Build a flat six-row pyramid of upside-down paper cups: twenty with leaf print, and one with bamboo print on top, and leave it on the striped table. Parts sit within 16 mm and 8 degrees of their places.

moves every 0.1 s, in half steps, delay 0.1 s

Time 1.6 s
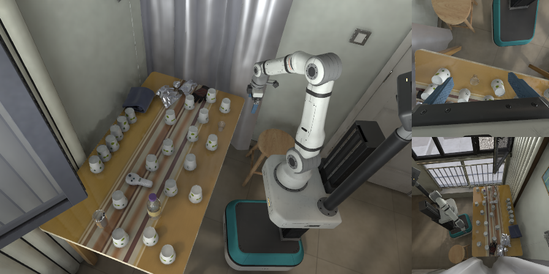C552 R577754509501600500501500400110e606640441

hold
R500494500
R500482500e500482500
R500466500e500464500
R500452500e500454500
R500444500e502454495
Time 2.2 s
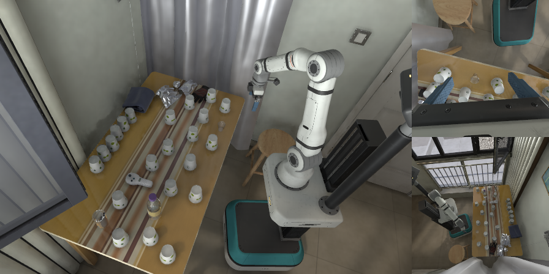C552 R577747509501600500501500400110e606634441

R500450500e501456497
R500456500e500458500
R500460500e500458500
R500458500e500458500
R500466500e498460505
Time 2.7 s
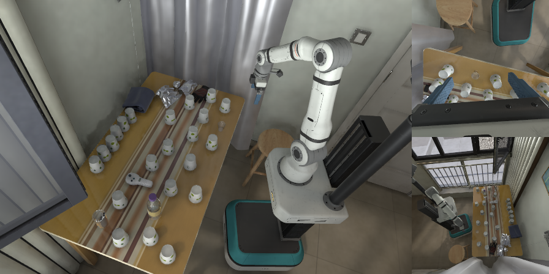C552 R577736509501600500501500400110e607625440

R500482500e497470508
hold
hold
hold
hold
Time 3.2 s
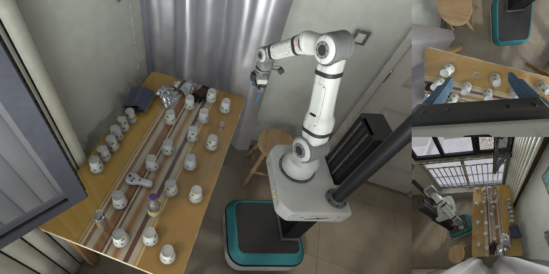C552 R577733509501600500501500400110e606619441

R488508481500494500462
R474520459500486500500
R458532438500478500500
R450540424500474500500
R447546416500472500500
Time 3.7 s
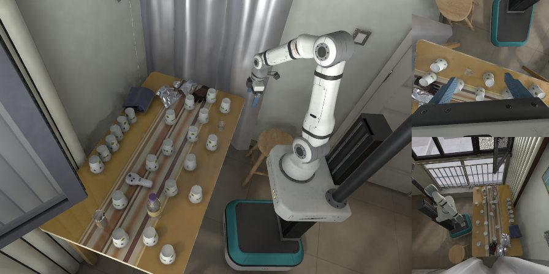C552 R571738500501600500512500401091e605618439

R446546414500472500500
R444544415498472501500
R444544415498470501500
R444544415498470501500
R446544414498472501500
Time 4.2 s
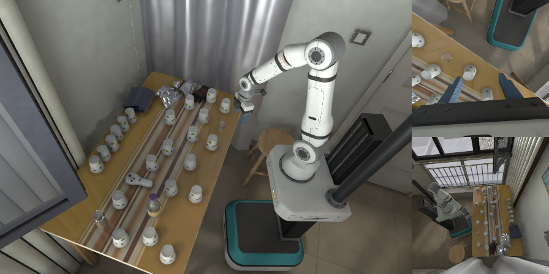C552 R555751476501600500540500408072e595619436

R446546414498472501500
R444546415499470503500
R444546415499470503500
R444544415498472501500
R444544415500472500500
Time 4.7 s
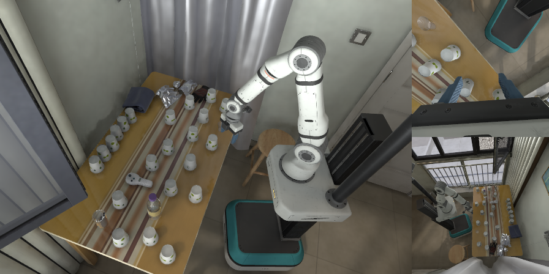C552 R540763453501600500562499422072e580624433

R442546416500472500500
R443546413498470501500
R444546415498470501500
R444546415499470503500
R442546416499472503500
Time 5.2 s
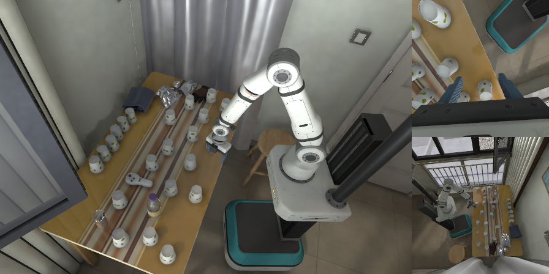C552 R526775431501600501581499441072e562632424

R442548416498472501500
R443550418498472501500
R444552420498472501500
R448552424498472501500
R459546441498478501500
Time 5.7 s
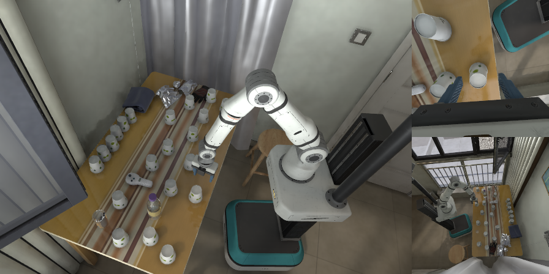C552 R512787412501600500592499461072e549642414

R473536462499484503500
R486518482
hold
R500500500500500500500
hold
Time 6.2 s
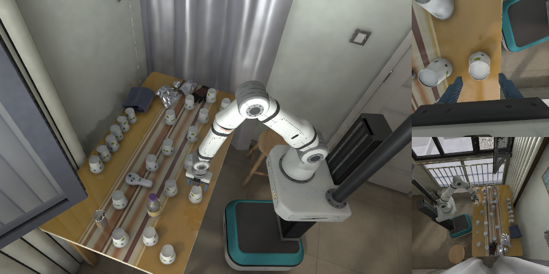C552 R508793405500600500595500470072e542649408

R500500500
R500502500
R500520500
R498542501500500500497
R498562501500500500508
R498570501500500500508
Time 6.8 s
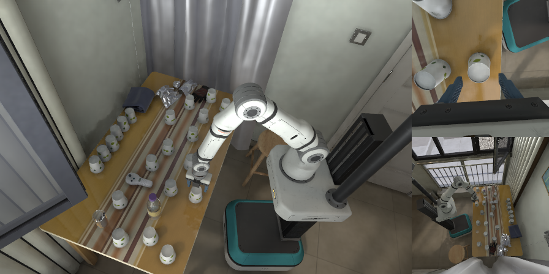C552 R507799405501600500595499470069e537655407

R500560500
R500540500
R502520499500500500497
hold
R500500500500500500497
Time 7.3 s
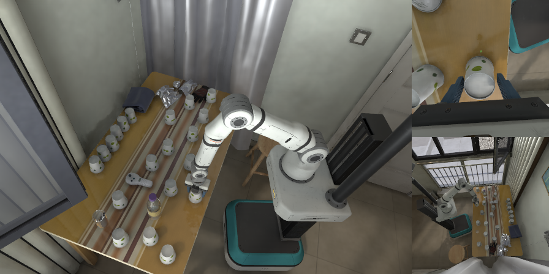C552 R507811405501600500595499470065e532663407

hold
R500498500500500500497
hold
R500500500500500500497
hold
